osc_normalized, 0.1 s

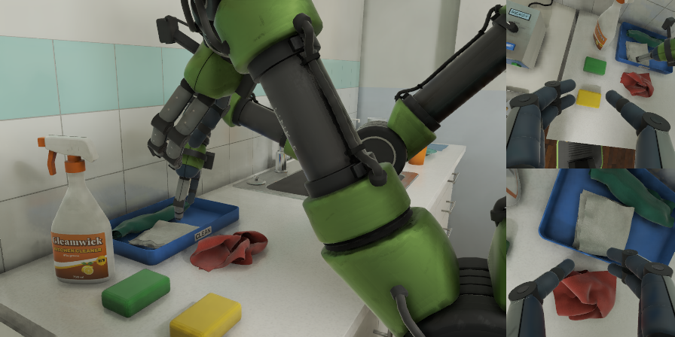R 713 -218 108, 28 -19 -94, 24 -94 26, 43, tips 0 -30 145, 12 29 146, -12 30 146. L 557 60 292, 54 -20 -82, -13 -98 15, 40, tips 0 29 146, 12 -28 146, -12 -28 147. Base. Camera 325 497 381, 30 -92 -24, -95 -31 1

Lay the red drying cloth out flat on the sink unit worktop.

[-0.081, 0.036, -0.028, -0.073, -0.022, 0.025, 0.44, 0.000, 0.000, 0.000, 0.000, 0.000, 0.000, 0.000, 0.000, 0.000, -0.002, 0.002, 0.001, 0.000, 0.000, 0.000, 0.37, 0.000, 0.000, 0.000, 0.000, 0.000, 0.000, 0.000, 0.000, 0.000, 0.000, 0.000, 0.000]
